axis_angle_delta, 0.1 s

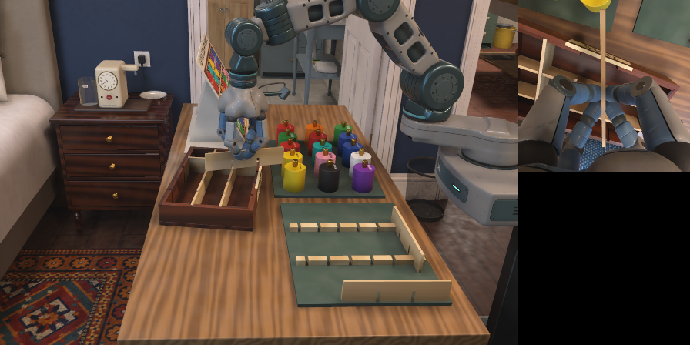R 662 31 122, 0 0 -100, 52 85 0, 7, tips 0 -14 154, 12 0 154, 0 12 154, -13 0 155. Base. Camera 684 1111 585, -5 -90 -43, -100 4 2

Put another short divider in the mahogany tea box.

position: 2.6 -2.4 -0.5; rotation: 0.00 -0.03 -1.00 9.0; gripper: 0.0; thumb: 0.0 1.0 -0.5; index: -1.6 0.0 -1.0; middle: -0.1 -1.7 -1.1; ring: 1.7 0.0 -1.0
base: 0.0 0.0 0.0
